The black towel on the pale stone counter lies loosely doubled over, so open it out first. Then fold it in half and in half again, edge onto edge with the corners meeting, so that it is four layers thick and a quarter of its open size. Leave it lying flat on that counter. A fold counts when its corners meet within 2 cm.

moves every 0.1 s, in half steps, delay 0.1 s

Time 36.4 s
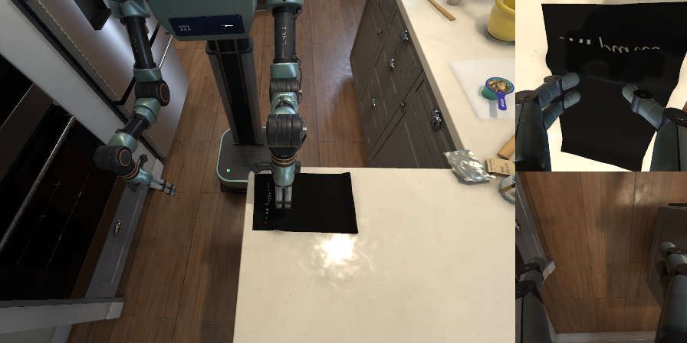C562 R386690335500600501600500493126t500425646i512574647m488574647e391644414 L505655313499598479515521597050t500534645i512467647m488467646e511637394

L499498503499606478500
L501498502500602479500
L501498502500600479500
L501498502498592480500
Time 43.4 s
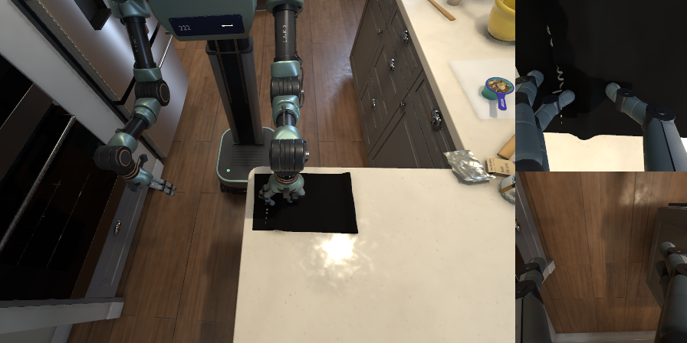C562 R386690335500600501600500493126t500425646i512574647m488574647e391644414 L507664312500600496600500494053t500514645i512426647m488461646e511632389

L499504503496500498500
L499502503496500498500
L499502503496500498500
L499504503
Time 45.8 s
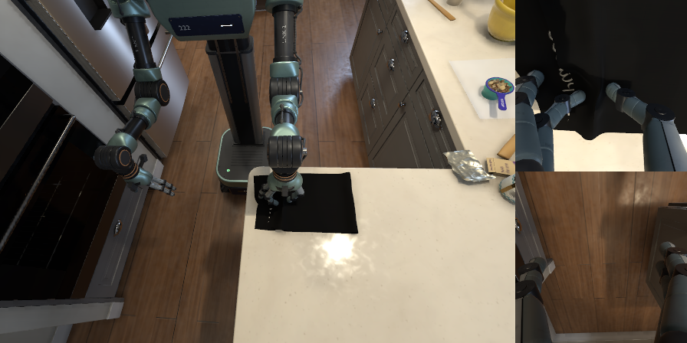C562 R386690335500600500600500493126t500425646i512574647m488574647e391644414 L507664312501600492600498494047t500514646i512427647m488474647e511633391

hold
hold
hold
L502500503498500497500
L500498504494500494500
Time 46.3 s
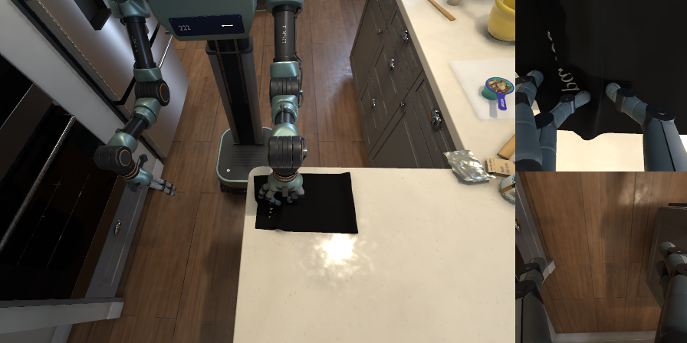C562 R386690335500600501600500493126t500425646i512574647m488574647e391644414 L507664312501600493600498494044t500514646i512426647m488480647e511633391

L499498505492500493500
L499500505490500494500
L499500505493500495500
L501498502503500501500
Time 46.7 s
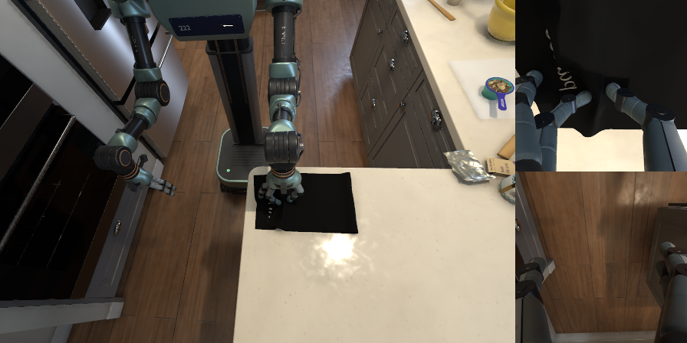C562 R386690335500600501600500493126t500425646i512574647m488574647e391644414 L507663312504599488600495494044t500514646i512426646m488481647e509636393

hold
hold
hold
L499498503
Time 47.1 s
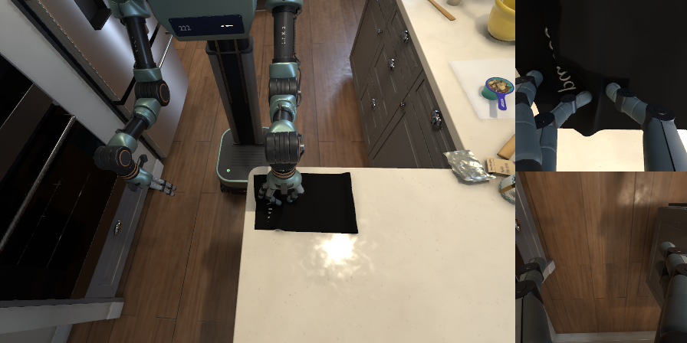C562 R386690335500600501600500493126t500425646i512574647m488574647e391644414 L507663312504599488600496494043t500514646i512426646m488482647e510635393

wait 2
L501500502
hold
L499502503
L497500502
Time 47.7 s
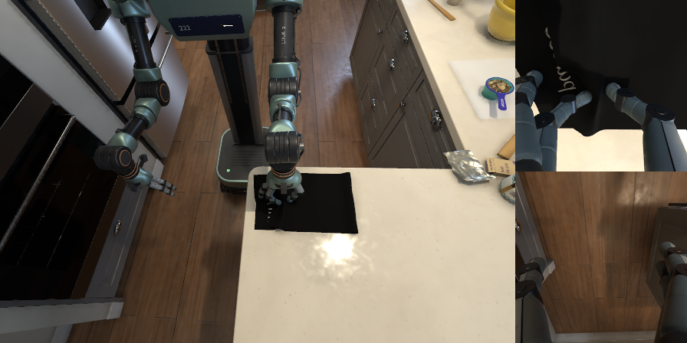C562 R386690335500600501600500493126t500425646i512574647m488574647e391644414 L507663312504599488600496494043t500514646i512426647m488482647e510635393

L495500503
L492502502
L492500502
L492500502
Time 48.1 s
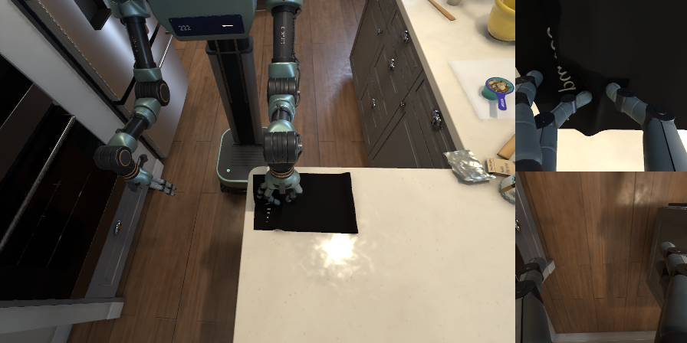C562 R386690335500600501600500493126t500425646i512574647m488574647e391644414 L506663312503599488600496494043t500514646i512426647m488482647e509635393

L494500501
L494500501
L495500503
hold
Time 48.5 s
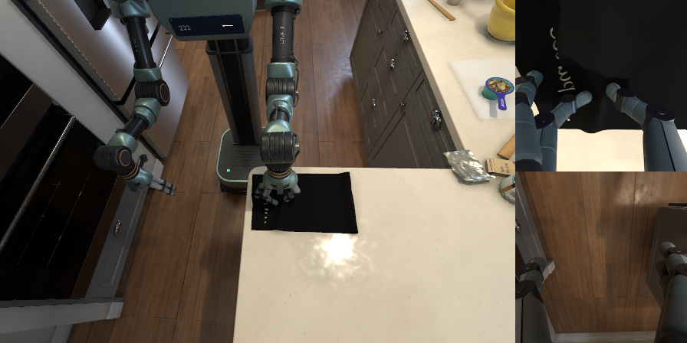C562 R386690335500600501600500493126t500425646i512574647m488574647e391644414 L504663312504599488600496494043t500514646i512426647m488482647e508635393

hold
L499500503
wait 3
L499502503
L501504502501500502500
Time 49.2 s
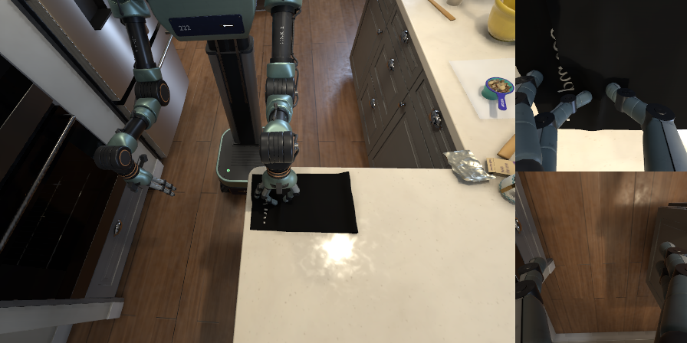C562 R386690335500600501600500493126t500425646i512574647m488574647e391644414 L504663313504599488600496495043t500514646i512426647m488482647e507635393

hold
hold
hold
hold
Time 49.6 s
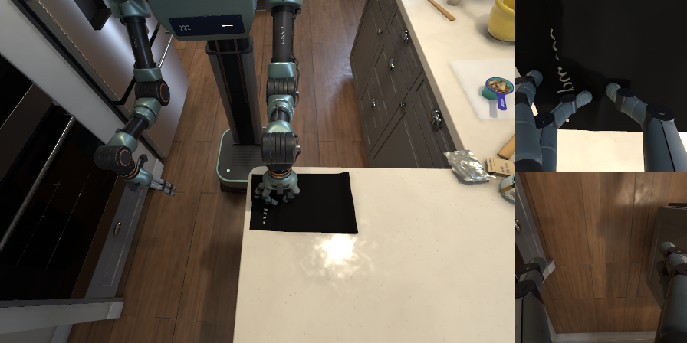C562 R386690335500600501600500493126t500425646i512574647m488574647e391644414 L504664313502599489600497494043t500514646i512426646m488482647e508635393

hold
L501502502
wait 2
Lm500505501
Lm500511496
Lm500511496
Lm500511496
Lm500511495
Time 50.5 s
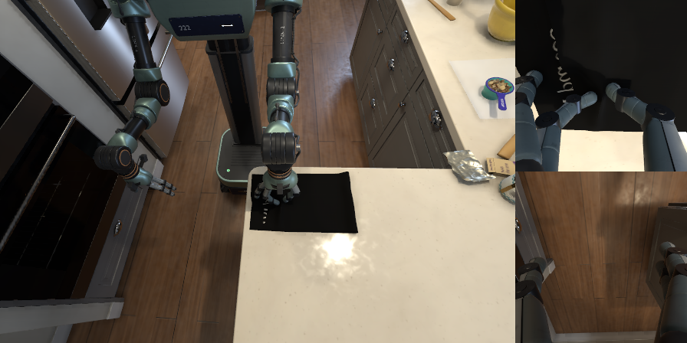C562 R386690335500600501600500493126t500425646i512574647m488574647e391644414 L504664312502599489600497494039t500514646i512426646m488490644e508635393

Lm500510495
Lm500509495
Lm500507496
hold
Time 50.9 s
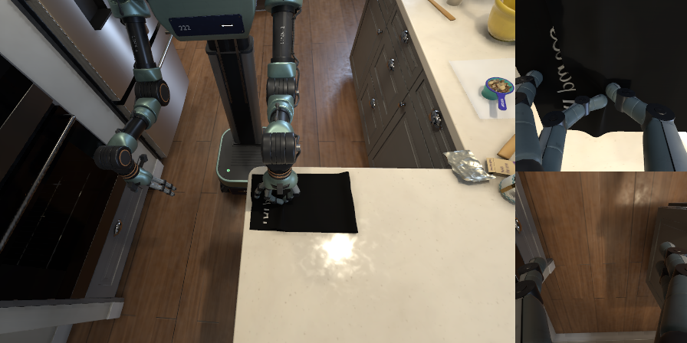C562 R386690335500600501600500493126t500425646i512574647m488574647e391644414 L504664312502599489600497494034t500514646i512426646m488501639e508635393

hold
hold
hold
L501496502500500500500
L504492502
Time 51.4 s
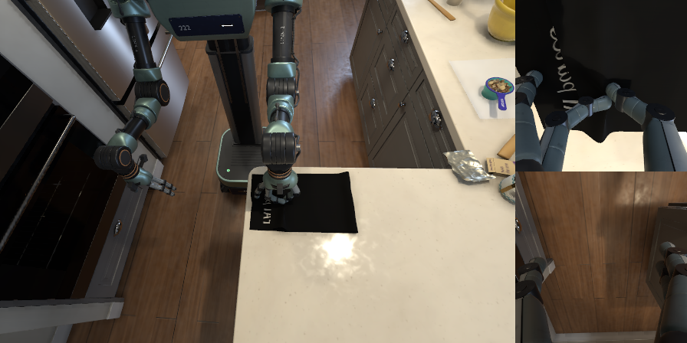C562 R386690335500600501600500493126t500425646i512574647m488574647e391644414 L504664313502599489600498494032t500514646i512426646m488505637e508635393

L505488501
L508484502501500497500
L499498503500500500500
hold
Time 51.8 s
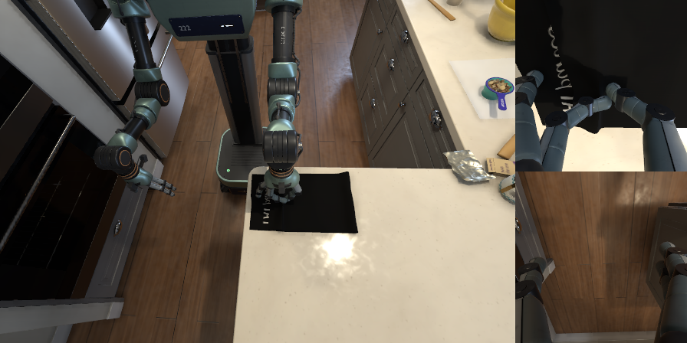C562 R386690335500600501600500493126t500425646i512574647m488574647e391644414 L505662312502599489600497494032t500514646i512426647m488505637e509634392

hold
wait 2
Lm500496503
Lm500490506
hold
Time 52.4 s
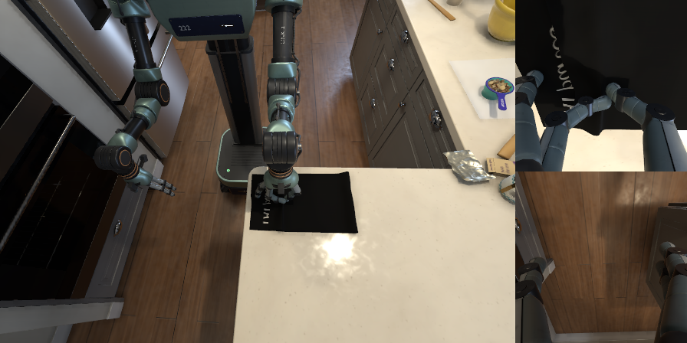C562 R386690335500600501600500493126t500425646i512574647m488574647e391644414 L504663312502599489600498494032t500514646i512426647m488504638e509635392

Lm500489505
Lm500489505
Lm500490504
Lm500490503
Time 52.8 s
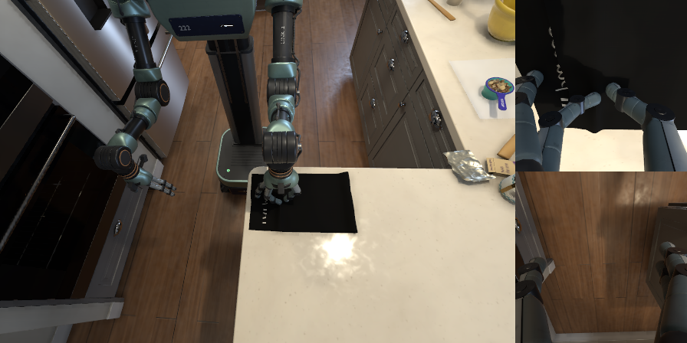C562 R386690335500600501600500493126t500425646i512574647m488574647e391644414 L504663312502599489600498494039t500514646i512426647m488491645e509635392

Lm500492501
Lm500492501
Lm500492501
Lm500492501
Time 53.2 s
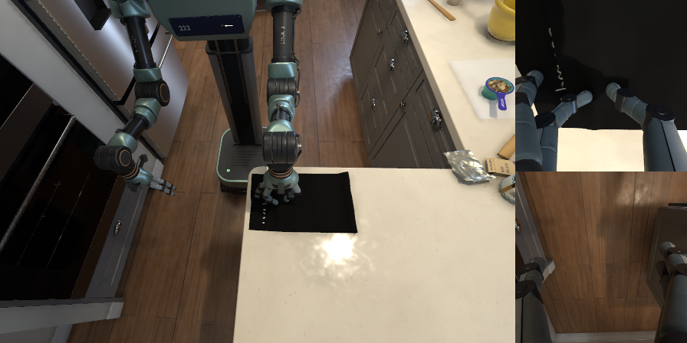C562 R386690335500600501600500493126t500425646i512574647m488574647e391644414 L504663312502599489600498494043t500514646i512426647m488482647e509635392

Lm500492501
Lm500492500
L504496502m500492500
L507494500503500501500m500492500
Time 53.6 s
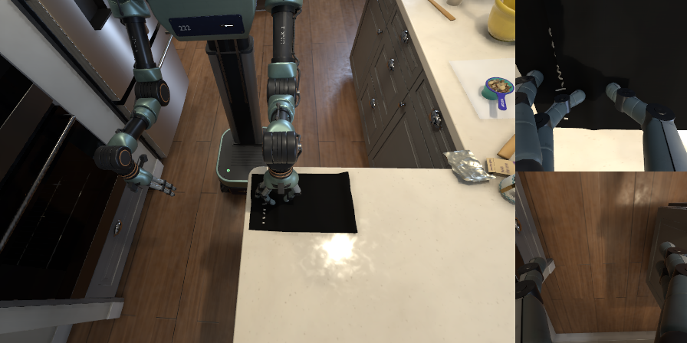C562 R386690335500600501600500493126t500425646i512574647m488574647e391644414 L504663312502599489600498494048t500514646i512426647m488472648e509635392

L509492500m500492500
L508494502503500501500m500492500
Lm500492499
L501496502m500492499
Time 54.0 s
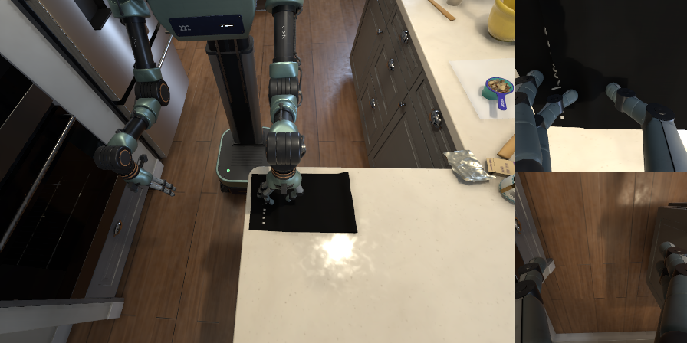C562 R386690335500600501600500493126t500425646i512574647m488574647e391644414 L506662312501600491600498494053t500514646i512426647m488463648e510634391

Lm500494499
hold
Lt500495500m500495500
hold
